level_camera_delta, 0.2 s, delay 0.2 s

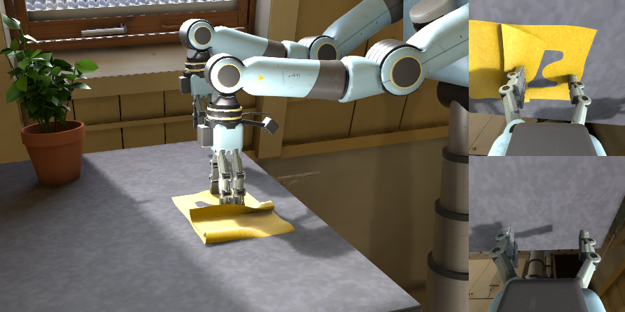R -87 322 1285, 0 100 0, -28 0 96, 104. L -38 370 982, -7 100 -4, -35 2 94, 76. Camera 380, -1 28 96, 100 5 0

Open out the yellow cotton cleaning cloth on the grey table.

R500500499 L511477468501500498485
